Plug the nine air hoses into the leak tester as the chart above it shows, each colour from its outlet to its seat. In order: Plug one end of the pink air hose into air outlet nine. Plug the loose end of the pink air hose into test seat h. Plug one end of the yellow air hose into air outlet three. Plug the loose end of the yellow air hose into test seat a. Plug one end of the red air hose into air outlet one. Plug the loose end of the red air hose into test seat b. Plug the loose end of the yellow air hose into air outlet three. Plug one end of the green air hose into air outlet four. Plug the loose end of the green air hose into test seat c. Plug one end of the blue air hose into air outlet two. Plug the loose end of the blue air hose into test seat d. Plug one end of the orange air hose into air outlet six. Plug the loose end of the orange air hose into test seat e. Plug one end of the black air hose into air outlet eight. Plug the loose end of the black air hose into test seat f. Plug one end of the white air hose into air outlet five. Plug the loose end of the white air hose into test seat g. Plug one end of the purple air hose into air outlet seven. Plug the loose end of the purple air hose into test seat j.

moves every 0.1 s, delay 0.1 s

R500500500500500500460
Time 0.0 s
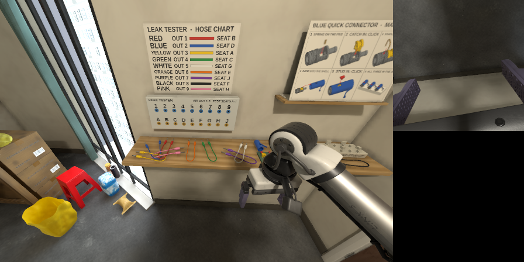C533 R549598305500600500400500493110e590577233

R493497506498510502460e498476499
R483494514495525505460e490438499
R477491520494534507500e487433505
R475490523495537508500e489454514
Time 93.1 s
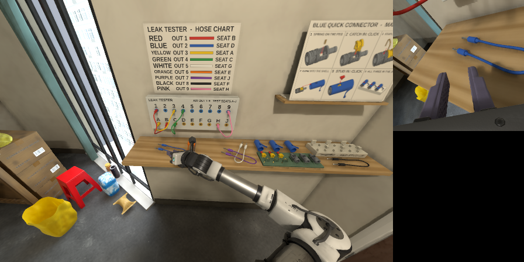C533 R465615378433535565574531560032e578600288

R480512523509495482500e480481534
R489506516505497491500e487485520
R496502508502499497500e493495509
R499500503
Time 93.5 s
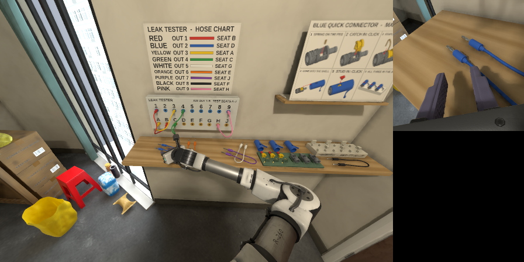C533 R457621387438543565573502568032e570592303

hold
hold
R490501505498499499500
R480503511497498497500
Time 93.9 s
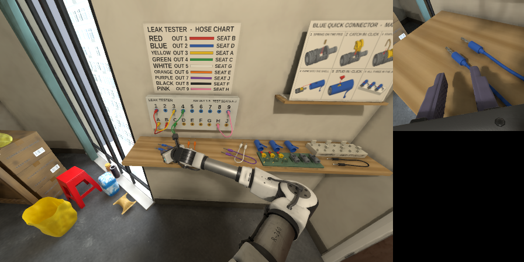C533 R456621388438543566573500568032e569592303

R479504514497498497500
R484505514498498498500
R490506513
R495507513e492496508
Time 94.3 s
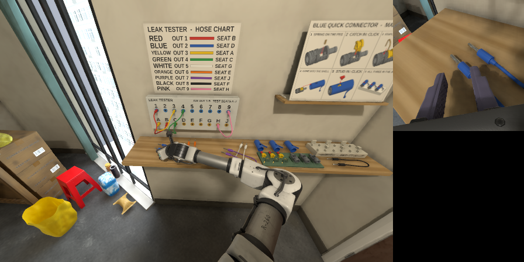C533 R448622393438548562571500571032e562588312

R498507512e492498507
R498508510499500500468
R499505507
hold
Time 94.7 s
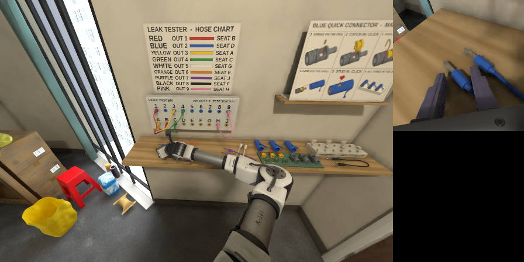C533 R446626398438549562571500571032e559588315

hold
hold
hold
R499500498
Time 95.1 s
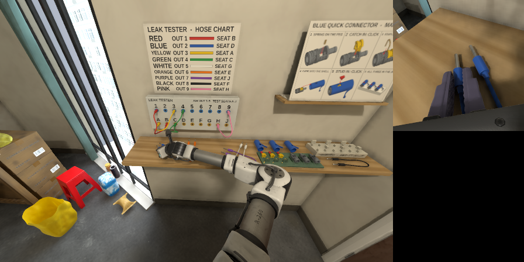C533 R446626399438549562571500571013e558588315

R498497489500501500500
R498495479500503500500
R501495475499510500500
R504496476499517500500e499528496
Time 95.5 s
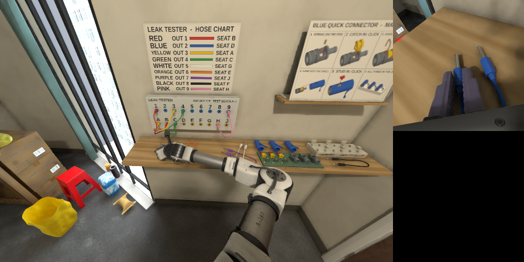C533 R446625394440549563572500569012e560591314

R507497480500522500500e493526501
R507497483501523500500e488521506
R506498487501518500500
R504498492500513500500
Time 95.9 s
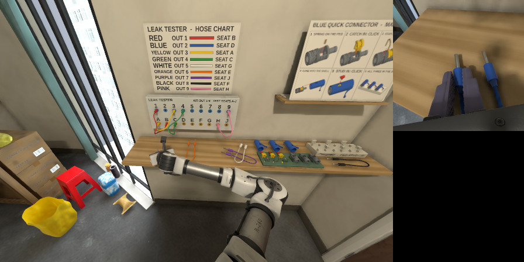C533 R448623386457549576587500549012e558602313

R502499496500507500500
hold
hold
hold
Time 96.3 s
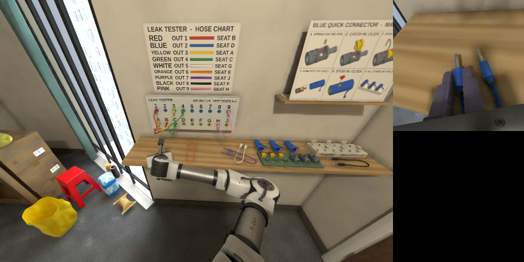C533 R449622383470548582594500534012e555604315

R503478489498503499500
R507456479496507499500
R508446476496508499500e496465511
R508444481497507499500e495461510
